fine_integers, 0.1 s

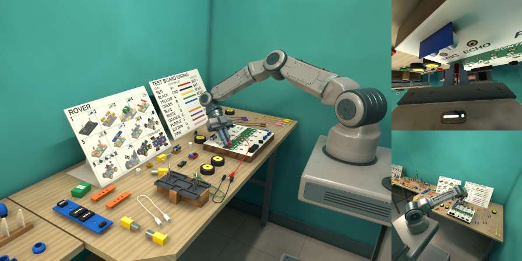R 529 -104 55, -63 41 -66, -54 -84 0, 10. Base. Camera 75 1042 609, 44 -82 -38, -88 -48 2
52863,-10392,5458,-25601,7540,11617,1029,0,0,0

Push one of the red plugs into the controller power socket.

52865,-10390,5355,-25675,7575,11529,2529,1,-1,0
